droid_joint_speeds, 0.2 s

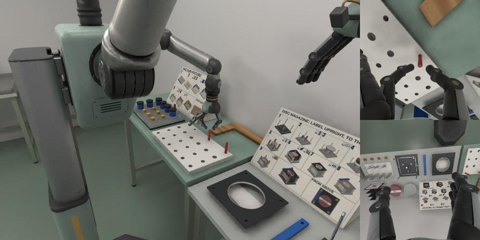R joints -3 144 -3 89 -84 54 2, 402 -539 498, 0 0 -100, 0 100 0, 126, tips 0 -75 145, 23 74 147, 0 74 147, -23 74 147. L joints 93 13 -114 79 -67 7 -68, 572 65 82, 0 0 -100, 71 -70 0, 24, tips 0 22 145, 23 -103 129, 0 -20 147, -23 -102 129. Torso joints 849. Base. Camera -68 -729 622, 45 77 -45, 87 -50 1

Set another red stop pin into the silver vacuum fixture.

[0.00, 0.00, 0.00, 0.00, 0.00, 0.00, 0.00, 0.00, 0.000, 0.000, 0.000, 0.000, 0.000, 0.000, 0.000, 0.000, 0.000, 0.000, 0.000, 0.000, -0.09, -0.04, -0.04, -0.08, 0.07, -0.04, -0.03, 0.80, 0.000, 0.000, 0.000, 0.000, 0.000, 0.000, 0.000, 0.000, 0.000, 0.000, 0.000, 0.000, 0.000, 0.000, 0.000, 0.00]
